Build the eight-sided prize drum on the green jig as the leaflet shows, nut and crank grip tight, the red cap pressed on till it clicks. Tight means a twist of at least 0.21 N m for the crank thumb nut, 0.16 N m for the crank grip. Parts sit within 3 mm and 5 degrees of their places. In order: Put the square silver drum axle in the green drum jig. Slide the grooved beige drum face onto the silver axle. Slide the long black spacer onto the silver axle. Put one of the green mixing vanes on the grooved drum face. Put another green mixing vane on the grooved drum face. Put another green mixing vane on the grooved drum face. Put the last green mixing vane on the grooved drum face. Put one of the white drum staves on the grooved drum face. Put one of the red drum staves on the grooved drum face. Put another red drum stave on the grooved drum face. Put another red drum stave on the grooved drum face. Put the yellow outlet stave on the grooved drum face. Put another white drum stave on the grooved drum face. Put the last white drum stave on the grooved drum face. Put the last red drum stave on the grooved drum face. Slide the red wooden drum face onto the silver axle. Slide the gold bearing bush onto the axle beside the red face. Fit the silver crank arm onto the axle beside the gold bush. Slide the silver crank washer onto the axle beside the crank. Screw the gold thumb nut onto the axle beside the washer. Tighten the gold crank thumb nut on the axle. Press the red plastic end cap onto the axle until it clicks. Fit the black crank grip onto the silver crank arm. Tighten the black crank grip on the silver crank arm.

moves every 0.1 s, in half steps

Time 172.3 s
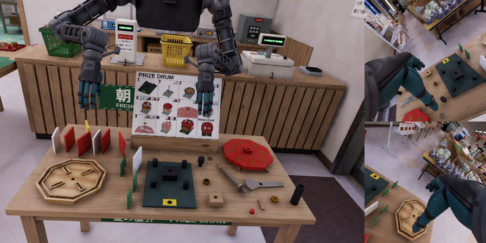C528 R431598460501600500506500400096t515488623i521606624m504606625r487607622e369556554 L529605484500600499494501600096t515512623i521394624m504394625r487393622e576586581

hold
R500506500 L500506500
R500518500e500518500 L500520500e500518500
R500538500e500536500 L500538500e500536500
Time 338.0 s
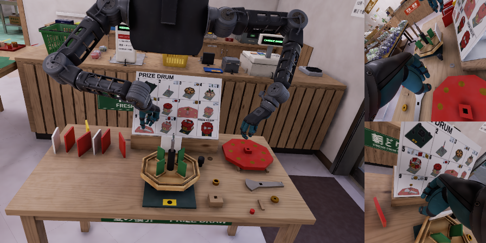C528 R472636491490599510555497583022t515528625i524566626m506565625r490540566e384584496 L588638490500600500585500553016t515469624i524438625m506438625r490460566e630525559

R403516519508560514500
R405522519509558512500
R415534515510550511500
R431550511508538507500
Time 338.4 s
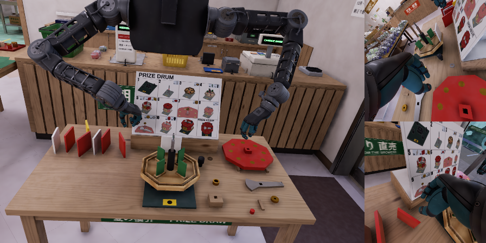C528 R455639494487597520582499558022t515528625i524566626m506565625r490540566e365575511 L587638490500600500585500553016t515469624i524438625m506438625r490460566e630525559

R455554509504524505500
R479548504
R495532501
R500516500500500500500
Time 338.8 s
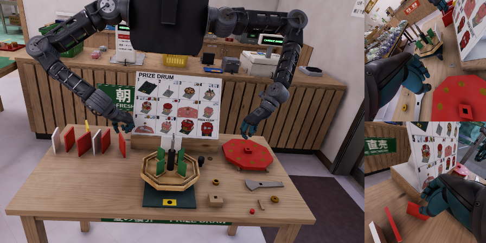C528 R447650496488596524589500545022t515528625i524566626m506565625r490540566e362575516 L588638490500600500585500553016t515469624i524438625m506438625r490460566e630525559

hold
hold
hold
R500510500
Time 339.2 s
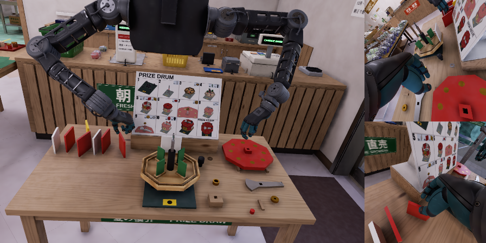C528 R447650496488596524589500545022t515528625i524566626m506565625r490540566e362575516 L588638490500600500585500553016t515469624i524438625m506438625r490460566e630525559

R500522500
R500534500
R500536500
R500534500
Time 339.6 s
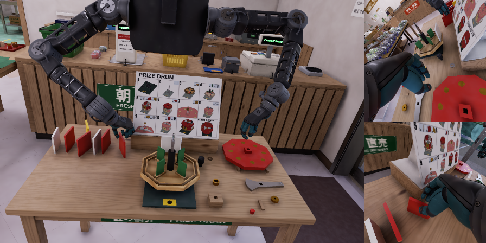C528 R447657496488596524589500545022t515528625i524566626m506565625r490540566e364577516 L588638490500600500585500553016t515469624i524438625m506438625r490460566e630525559

R502526501
R500516500
hold
R500500500
Rt500505500i500494500m500495500
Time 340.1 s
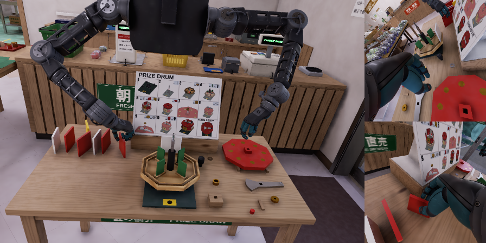C528 R447660496488596524589500545022t515528625i524566626m506565625r490540566e365579516 L588638490500600500585500553016t515469624i524438625m506438625r490460566e630525559

hold
Rt500505500i500494500m500495500
Rt500505500i500494500m500495500
Rt500505500i500494500m500495500
